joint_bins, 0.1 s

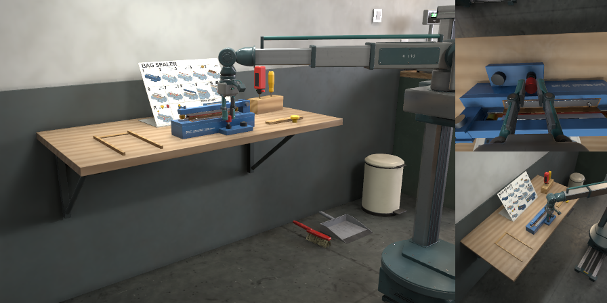R joints 39 90 192 192 0 -90 51, 708 -526 893, 0 0 -100, 100 0 0, 22. Torso joints 630. Base. Camera 1687 866 1227, -55 -79 -27, -82 58 -1

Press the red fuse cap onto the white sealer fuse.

128 128 128 128 128 128 128 27 128 128 128 128
